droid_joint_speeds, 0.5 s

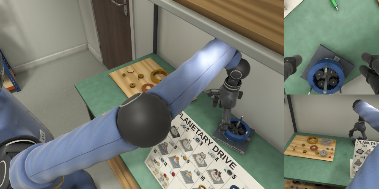R joints 138 29 -141 76 -79 44 70, 867 -397 111, 0 0 -100, 61 79 0, 125, tips 0 -75 176, 15 73 178, -15 72 178. Torso joints 340. Base. Camera 293 -747 844, 34 62 -71, 87 -49 -2

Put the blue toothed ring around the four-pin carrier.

[-0.01, -0.07, -0.07, -0.16, -0.06, 0.09, 0.56, 0.19, 0.000, 0.004, 0.003, 0.000, 0.000, 0.000, 0.000, 0.000, 0.000, 0.001, 0.000, 0.000, 0.000]
